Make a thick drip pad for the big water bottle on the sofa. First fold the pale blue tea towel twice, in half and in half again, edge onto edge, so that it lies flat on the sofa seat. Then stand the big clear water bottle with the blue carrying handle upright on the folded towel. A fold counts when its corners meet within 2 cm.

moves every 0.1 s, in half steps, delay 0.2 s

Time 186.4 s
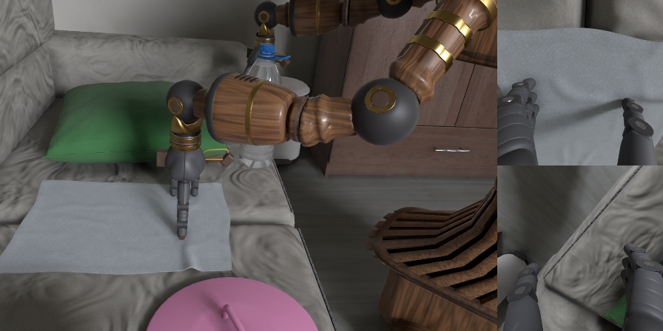C527 R519601569500600500438500421126t500425645i523574647m500574647r477574647e599522545 L480622434499600500510500401126t500576645i523425646m500425646r477426647e557549397

L558506505t500498501i500502501
L558506505m500501501
L556506506i500503501
L556506506
L558506505
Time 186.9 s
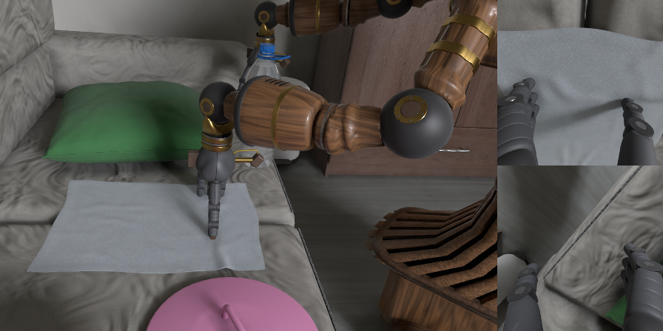C527 R519601569500600500438500421126t500425645i523574647m500574647r477574647e599522545 L494622435499600500510500401126t500575645i523425646m500426646r477426647e565549388

L558506505
L558506505
L558506505i500502501
L557506503r500501500
L555506504
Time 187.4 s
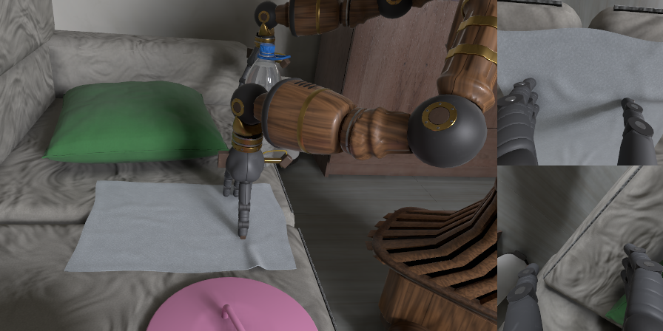C527 R519601569500600500438500421126t500425645i523574647m500574647r477574647e599522545 L509622437499600500510500401126t500575645i523426646m500426647r477426647e573548382

L555504504
L554504505i500503501
L540506505t500498501
L528506502
L515504499r500499500
